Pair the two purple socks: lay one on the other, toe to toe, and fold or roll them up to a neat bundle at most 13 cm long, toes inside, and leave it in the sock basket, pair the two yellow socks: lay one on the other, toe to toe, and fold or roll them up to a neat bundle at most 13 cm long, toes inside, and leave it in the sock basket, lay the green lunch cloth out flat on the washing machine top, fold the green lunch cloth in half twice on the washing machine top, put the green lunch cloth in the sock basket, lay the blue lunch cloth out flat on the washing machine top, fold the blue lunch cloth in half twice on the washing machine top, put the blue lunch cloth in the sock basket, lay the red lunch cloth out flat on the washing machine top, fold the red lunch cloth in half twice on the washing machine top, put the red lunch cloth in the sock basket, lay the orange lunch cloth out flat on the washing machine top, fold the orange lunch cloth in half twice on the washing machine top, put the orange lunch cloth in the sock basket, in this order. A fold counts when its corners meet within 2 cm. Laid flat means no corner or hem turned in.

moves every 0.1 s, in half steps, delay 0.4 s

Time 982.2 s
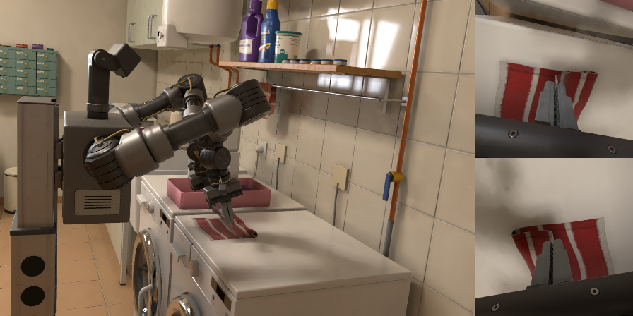C511 R504619606528595511410530467002e509519553 L488620648528595511589470533003e460520691

R500500500
hold
hold
R494504498 L496504500
R488510494500500498500 L490508498500500498500
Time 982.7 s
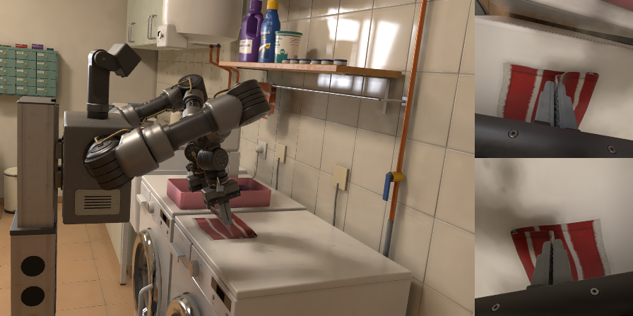C511 R503619605529595511411531467002e509519554 L487620648529595511589469533003e461521690

R480518490502500496500e496502518 L484514494502500496500
R474522488 L480518492
R472522488502500496500 L480518492502500496500
R474522488 L480518494
R478520490500500496500 L482518494502500496500
R482518492500500496500 L486516496
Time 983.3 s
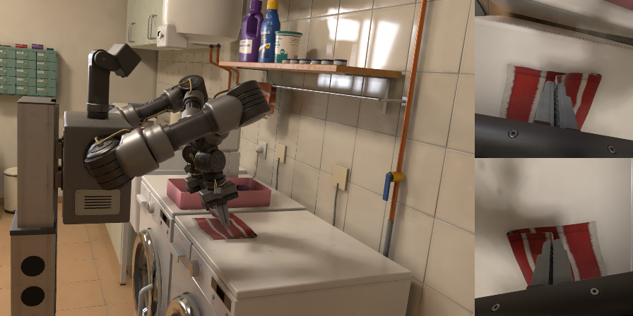C511 R501622604531595511411533467002e508520557 L485623647530595511589468533003e462522688

R484516492502500496500 L488514496502500496500
R486514492502500496500 L488512496
R488512494 L490510496502500496500
R492508496500500498500 L494506498
L496504500
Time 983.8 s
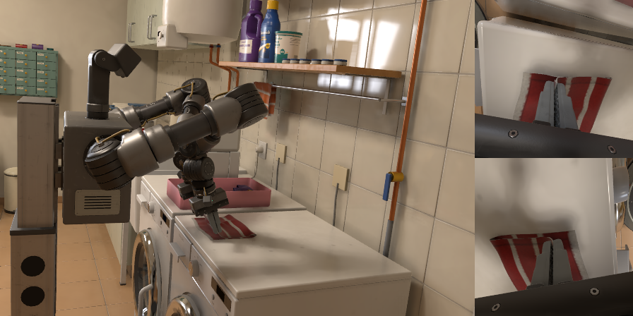C511 R495627602533594512412535468002e507523565 L481627646533594512588465532003e465525683

hold
hold
hold
R500500500500500500510 L500498500500500502506
R500500500498500502513 L500498500498500504512
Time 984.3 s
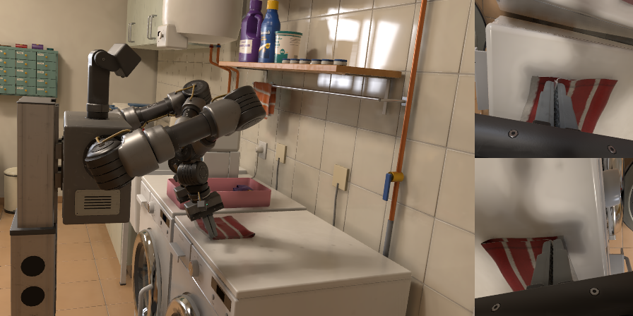C511 R493629601535593513413537468002e507524568 L479629645535593513587462532003e466526680

R498498500498500504500 L500498500498500504500
R498496500498500506510 L498498500498500506515
R498496498498500508500 L498496498498500508500
R500496498498500508507 L498496498496500508507
R498498500496500508500 L498498498496500508500
R498500502496500508507 L496500500496500508507
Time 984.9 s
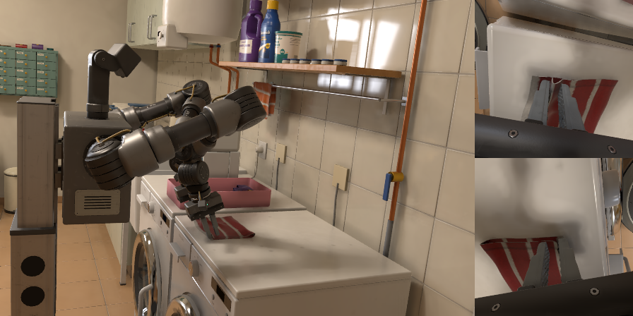C511 R492629601533594512412535468021e507524566 L479629645533594512588465532021e466526682

R498500502496500508500 L496498500496500508500
R500498498498500510507 L496498498496500508507
R500498498498500508500 L496498498498500508500
R500500498498500508507 L496500498498500508507
R498500500498500506500 L498500498498500506500
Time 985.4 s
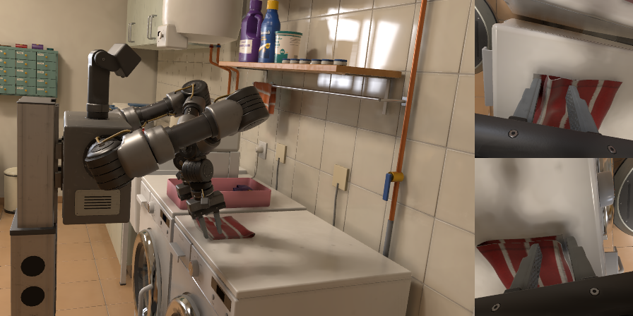C511 R492628601526596510410528467036e509524561 L478628645526596510590472533036e464526687

R500498502498500504500 L498500500498500504500
R500498500
R500500500
hold
R500500500
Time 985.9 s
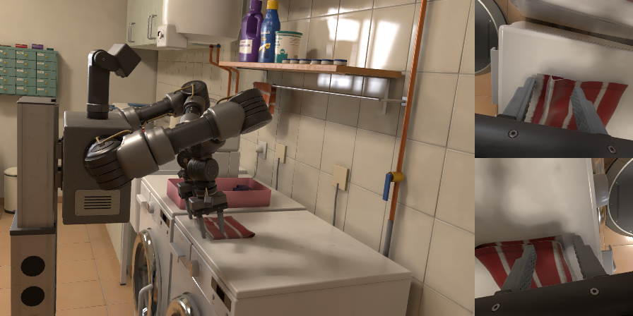C511 R492628600520598508408521466050e510525558 L477628644520598508592479534050e464526689

hold
L496500498e500494494
L488502496e500492490
L478502494
L468504490
L466504490
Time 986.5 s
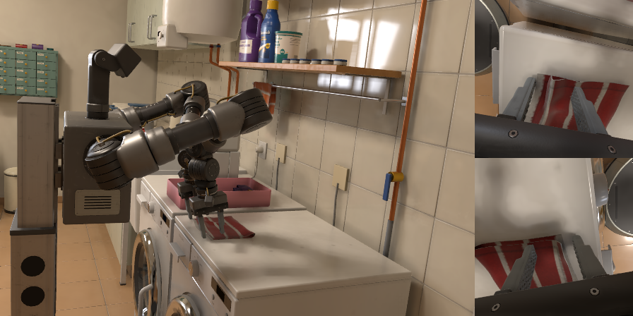C511 R492628600520598507408521466050e510525558 L477628644520598507592479534050e464526690

L472506490
L482504494
L496502498
L506502504
L512502506
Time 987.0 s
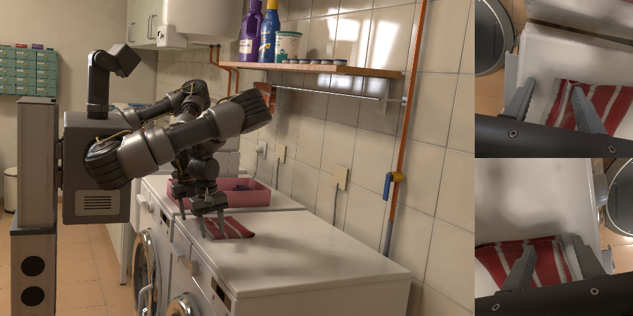C511 R492628600520598507408521466050e510525558 L470629642520598507592479534050e465525685

L512502506
L512502504
L510504504
L510506504
L510508504
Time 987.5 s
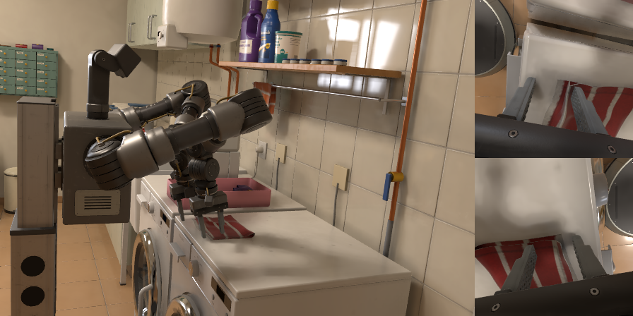C511 R492628600520598507408521466050e510525558 L471629643520598507592479534050e465526686

L512510504
L512510506
L514512506
hold
hold
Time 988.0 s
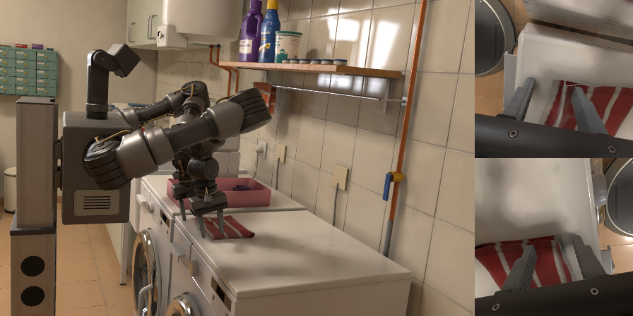C511 R492628600520598507408521466050e510525558 L472630643518598507592480534051e464527688

L512506504
L508498504
L504490502
L498484500
L502484500
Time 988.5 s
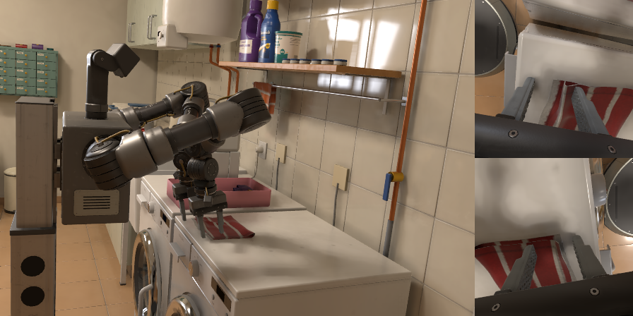C511 R492628600520598507408521466050e510525558 L473630643517598506592481534050e464527689

L510490504
L524494508
L530496512
L530496512
L526498510
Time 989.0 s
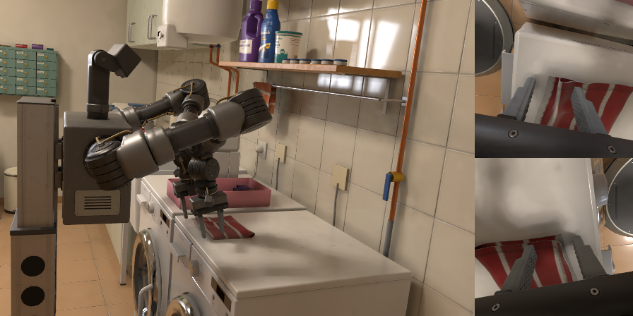C511 R492628600520598507408521466050e510525558 L474627644520598507592479534050e463525689

L522498508
L516500506
L512502504
L510502504
L510502504
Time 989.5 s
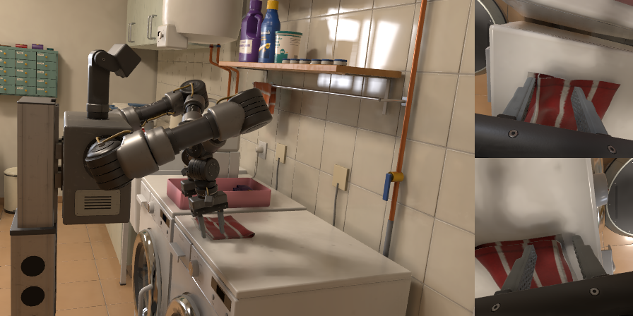C511 R492628600520598507408521466050e510525558 L481626646520598507592479534050e462526692

L508502504
L508504502
L508504502
L506506502e502498498
L506506502
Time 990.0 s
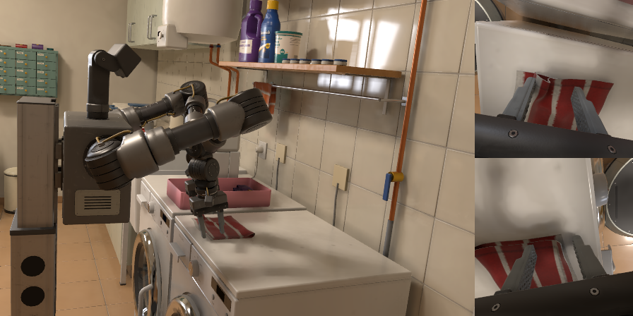C511 R492628600520598507408521466050e510525558 L484627647520598507592479534050e462526693

L504504502
L504504502
hold
L500500500
hold
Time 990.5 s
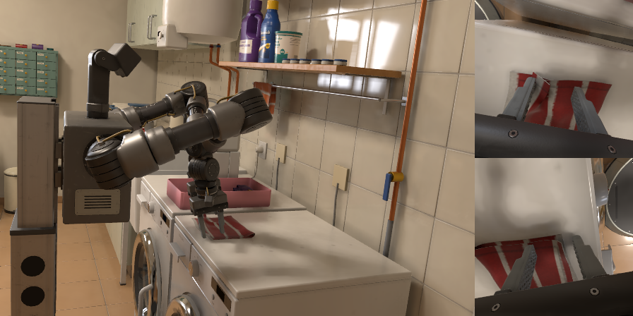C511 R492628600520598507408521466050e510525558 L485628648520598507592479534050e463527693

hold
hold
hold
L502502500
hold
L500502500
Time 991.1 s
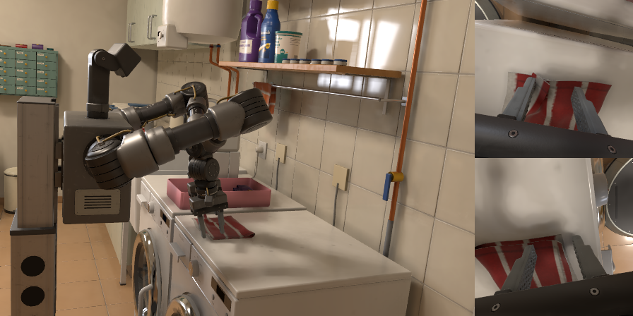C511 R492628600520598507408521466050e510525558 L486628648520598507592479534050e463527693

hold
L496502498
L494500498
L492500496
L490500496
L490500494
L490500494
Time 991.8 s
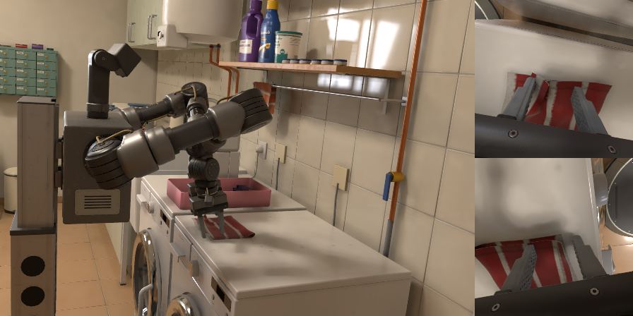C511 R492628600520598507408521466050e510525558 L486629648520598507592479534050e463528693

L492500494
L492500496
hold
hold
hold
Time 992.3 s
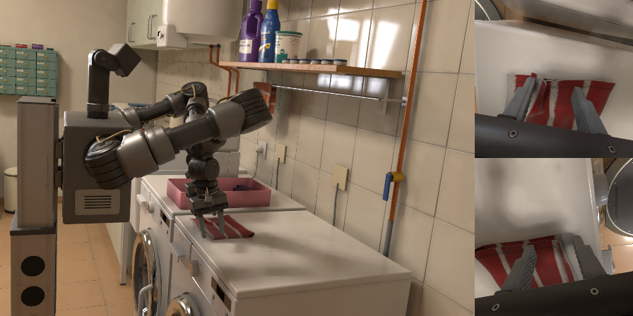C511 R492628600520598507408521466050e510525558 L483629647520598507592479534050e463527692

L498498500
L498494498
L498492498
L496492498
L494496498500500502500
L492498498498500504500
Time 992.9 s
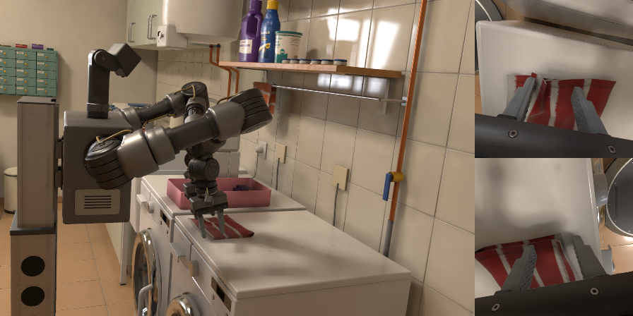C511 R492628600520598507408521466050e510525558 L482628646520598507592479534050e463527692

L488502496498500506500
L482502494496500508500
L482502492496500510500
L484502494496500510500
L486502496498500508500
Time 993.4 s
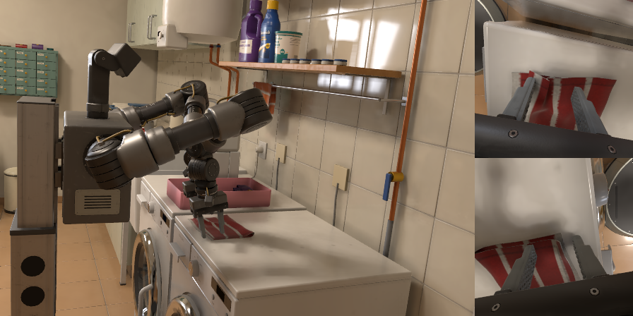C511 R492628600520598507408521466050e510525558 L481627646518598507592480534050e463526692

L490502498498500506500
hold
hold
hold
L496500498
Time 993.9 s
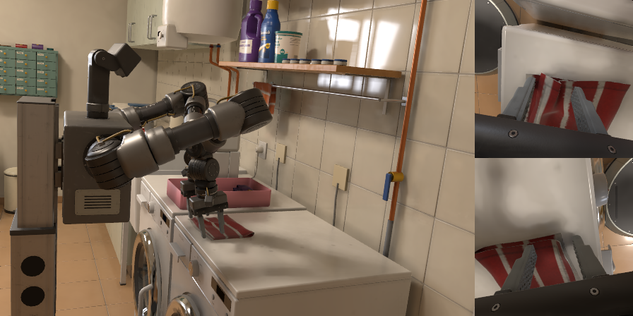C511 R492628600520598507408521466050e510525558 L477628644511599504593489534050e463527693

L494502498
L490502496
L490502496
L490500496
L492500498500500500497
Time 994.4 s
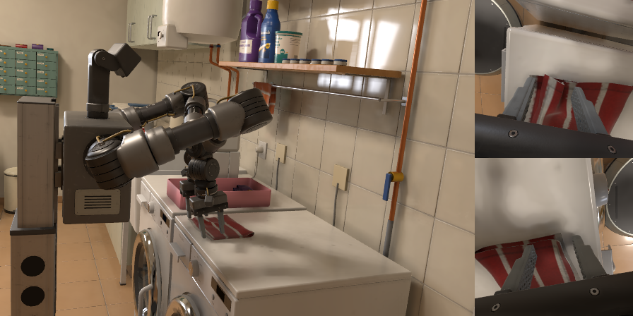C511 R492628600520598507408521466050e510525558 L476628644510599504593490535050e463527693

L492500498500500500497
L490502498
L490502496
L492500496
L492500496
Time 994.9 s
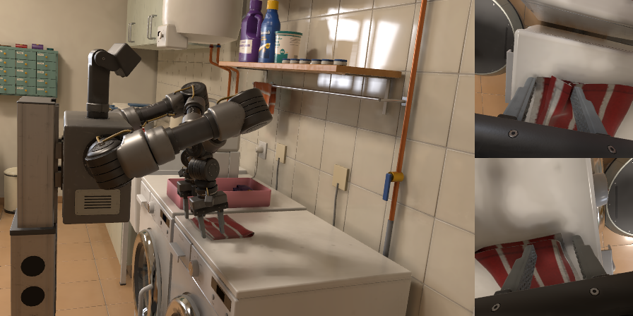C511 R492628600520598507408521466050e510525558 L474628643510599504593490535047e463527693

L492502498500500500495
L490504496
L490504496
hold
L496502498
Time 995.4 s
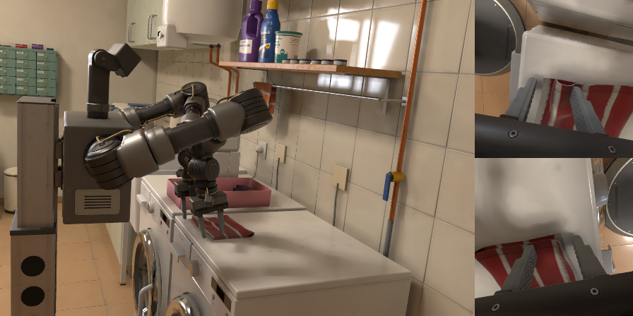C511 R492628600520598507408521466050e510525558 L472629642510599504593490534042e463528692

hold
L498502500500500500497
hold
hold
hold
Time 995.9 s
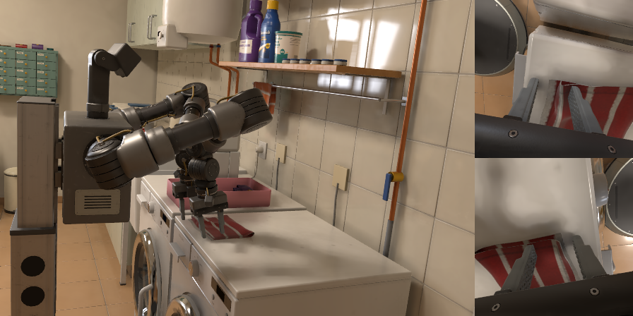C511 R492628600520598507408521466050e510525558 L470629642510599504593490534042e464528691

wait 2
L500498500500500500497
L502498500500500502494
L504498502
L506500502498500504496
L506498502498500504500
L506498502498500504497
L508498504498500504500
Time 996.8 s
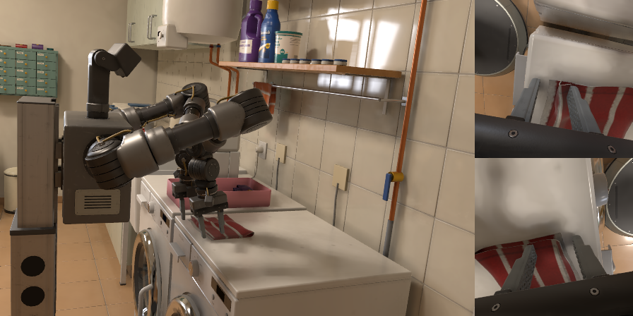C511 R492628600520598507408521466050e510525558 L470629642509600504593490534033e464528691

L508500504498500504493
L506500502498500504500
L506500502500500504494
L506500502500500504500
L506500502498500504493e496498504
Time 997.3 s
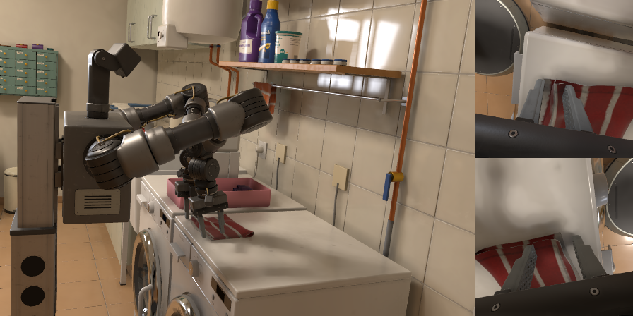C511 R492628600520598507408521466050e510525558 L472629643506600502594494535020e463529694

L508500502498500504493
L508500502498500504495
L504500502
L502500502
hold
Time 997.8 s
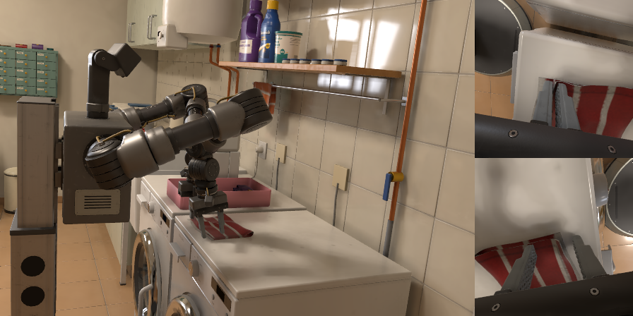C511 R492628600520598507408521466050e510525558 L474629643502600501594498535003e462529695

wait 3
L502496500
L502492500
L500486500
L500484500
L500486500500500502500
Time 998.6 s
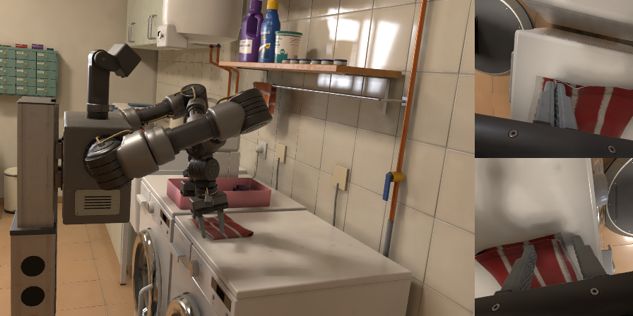C511 R492628600520598507408521466050e510525558 L475629644500600500594500535003e462529695

L500490500
L500494500
hold
hold
L500498500498500506500
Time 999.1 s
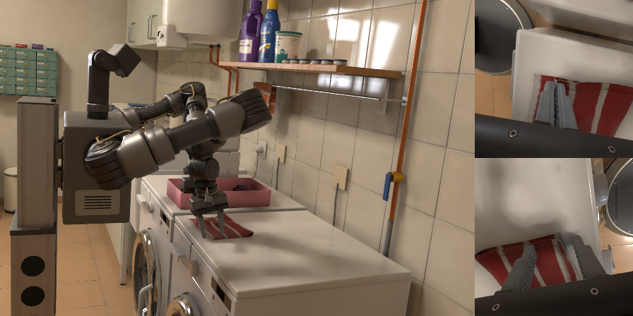C511 R492628600520598507408521466050e510525558 L475626644500600500594500535003e461527696

L500496500494500512500
L500496500492500518500
L498494500492500522500
L498494500492500522500
L498492500494500518523
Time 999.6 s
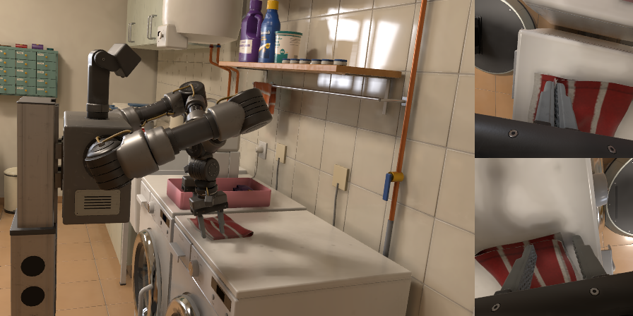C511 R492628600520598507408521466050e510525558 L475625644497600499594503535003e461527696

L490492498496500510500
L480490494498500504540
L474492492500500500535
L476492490
L486496494
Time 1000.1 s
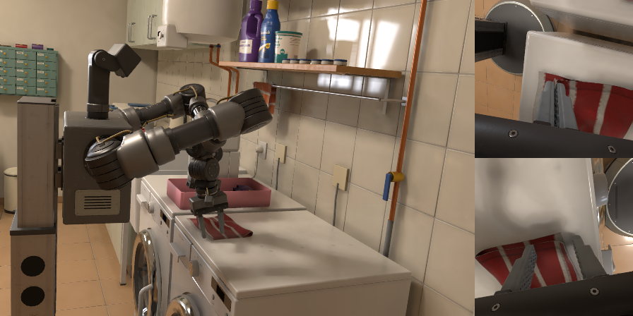C511 R492628600520598507408521466050e510525558 L474624644480598493592521534016e461529699

hold
L500500500
hold
hold
R502498500500498500500 L500500498500502498500
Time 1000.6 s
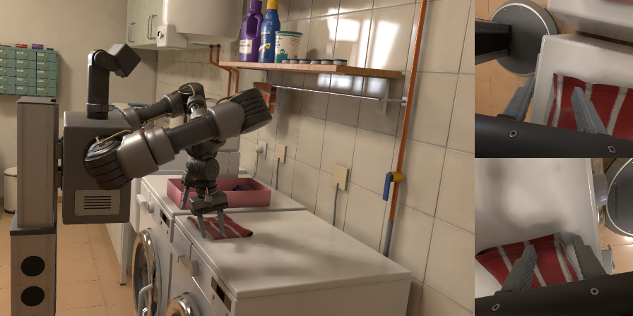C511 R492628600520598507408521466050e510525558 L470622642481598493592521534051e460528699

R506496502498494502500 L502498498500506498500
R512494506498490504500 L504496500502510496500
R518492508496484504500 L504494500502514494500e498482488
R522488508496478506500 L506494500502520490500
R526486510494476506497 L508492498502522488497
R532484514494472508500 L510490498502526488500
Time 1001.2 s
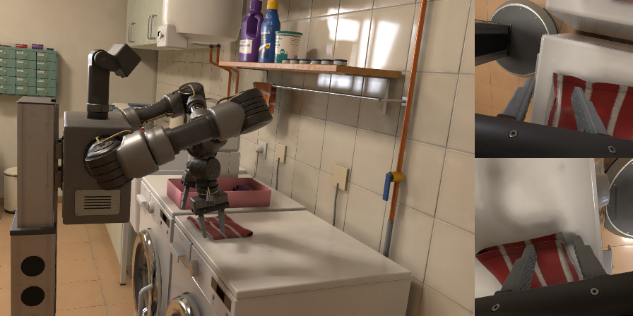C511 R493627601518598507409520463050e511525556 L470622642482598494593519530051e460528698

R534484516494470508500e500492484 L510490498504530486500
R536482516494466508500 L512490498504532486500
R536482514492464508500 L512490496504532486500
R536482514492464510500 L512488496502534486500
R536482514494464510500 L514488496504534486500
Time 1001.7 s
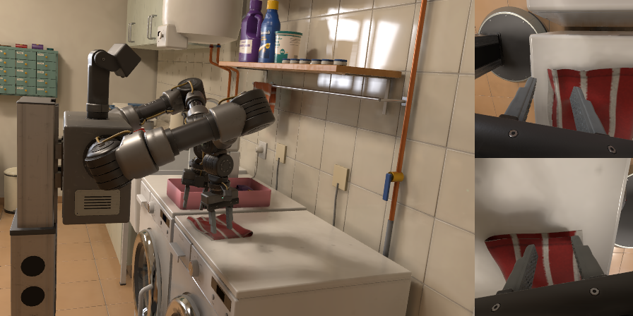C511 R500624604511599505419512443047e512524550 L472620642491600499599509510048e460523695

R532484514494464508500 L514490496504534488500
R530484514496464508500 L512492494504532488500
R528486514496466506500 L512492492502532490500
R524488512498468506500 L512492492504530490500e498484486
R520492510498468506500 L512494490504530492500e500488482
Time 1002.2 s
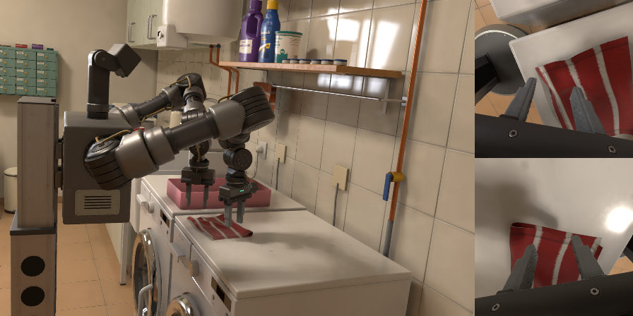C511 R509619607501600501440502420047e511523551 L476617641503600503598498481048e459519691

R518492510498468506500 L512494486504530494500e502490480
R516492514500468504500 L514494478504530496500e504494478
R516492516500466504500 L518494476504532496500e506492472
R514494518500462504500 L520496470506534496500
R514494518502462506500 L520494468508536496500
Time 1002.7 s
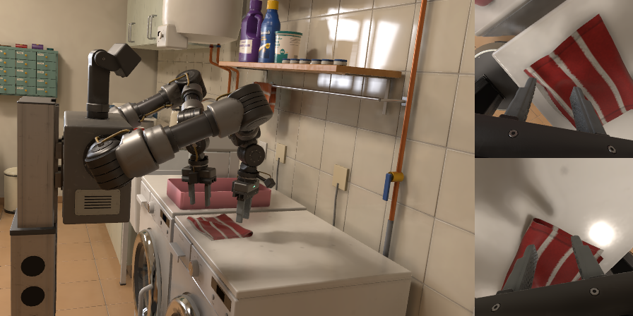C511 R515617610496600499464497407047e510522554 L478616639511599504590492458048e459516688

R512494518502462506500 L522496464508536496500
R512494518502462506500 L522496462508536496500
R510494520502462504500e484492530 L522496462508534498500
R510494520502464504500e484492528 L520496464508532498500
R508494518502468504500e486494526 L520496466508530498500
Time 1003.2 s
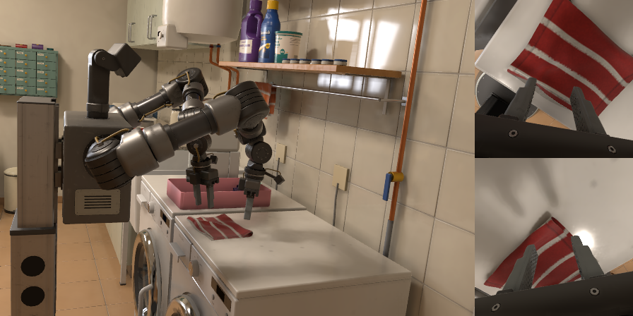C511 R519615614492600497495497400047e508521559 L483614632515599505573492433048e461515681

R508496516502472504500 L518496468506528498500
R506496514502476504500 L516496472506524498500
R504496512502480504500 L512498476504518498500
R502498510502486502500 L510498484504512498500
R502500504502490500500 L506498488502508498500
